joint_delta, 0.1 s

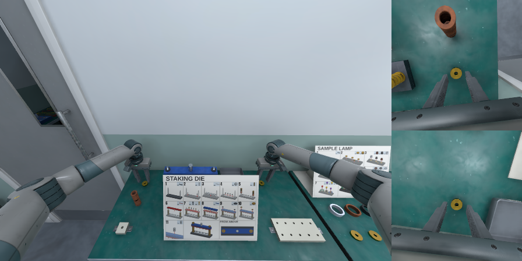R joints 67 47 -84 72 -102 74 -154, 672 -417 845, 0 0 -100, 0 100 0, 52. L joints 59 38 -70 76 67 -84 35, 678 313 844, 0 0 -100, 0 100 0, 47. Torso joints 809. Base. Camera 146 -1 1554, 84 -1 -55, -1 -100 0

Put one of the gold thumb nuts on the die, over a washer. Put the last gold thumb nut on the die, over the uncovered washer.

R496499499500498495501496 L495501499506497503504510 B500500500
